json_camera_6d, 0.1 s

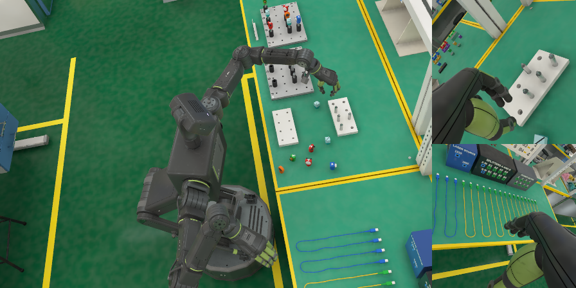R 141 347 1460, 19 53 83, 86 31 -40, 96, tips 15 -12 123, 21 106 124, 4 106 125, -13 107 122, -28 104 102. L 510 -236 2003, 18 53 83, -94 -16 31, 22, tips 15 -28 125, 24 -65 126, 7 -66 126, -10 -41 66, -21 -39 59. Camera 1750, -19 -53 -83
{"right": {"position": [0.141, 0.347, 1.460], "rotation": [0.472, -0.788, 0.396, 0.861, 0.314, -0.401], "gripper": 0.096, "thumb": [0.015, -0.012, 0.123], "index": [0.021, 0.106, 0.124], "middle": [0.004, 0.106, 0.125], "ring": [-0.013, 0.107, 0.122], "little": [-0.028, 0.104, 0.102]}, "left": {"position": [0.510, -0.236, 2.003], "rotation": [-0.292, 0.834, -0.468, -0.939, -0.157, 0.306], "gripper": 0.022, "thumb": [0.015, -0.028, 0.125], "index": [0.024, -0.065, 0.126], "middle": [0.007, -0.066, 0.126], "ring": [-0.010, -0.041, 0.066], "little": [-0.021, -0.039, 0.059]}}

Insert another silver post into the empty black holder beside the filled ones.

{"right": {"position": [0.141, 0.347, 1.460], "rotation": [0.472, -0.788, 0.395, 0.861, 0.314, -0.400], "gripper": 0.096, "thumb": [0.015, -0.012, 0.123], "index": [0.021, 0.106, 0.124], "middle": [0.004, 0.106, 0.125], "ring": [-0.013, 0.107, 0.122], "little": [-0.028, 0.104, 0.102]}, "left": {"position": [0.540, -0.203, 1.992], "rotation": [-0.291, 0.835, -0.467, -0.938, -0.154, 0.310], "gripper": 0.022, "thumb": [0.015, -0.028, 0.125], "index": [0.024, -0.065, 0.126], "middle": [0.007, -0.066, 0.126], "ring": [-0.010, -0.041, 0.066], "little": [-0.021, -0.040, 0.059]}}
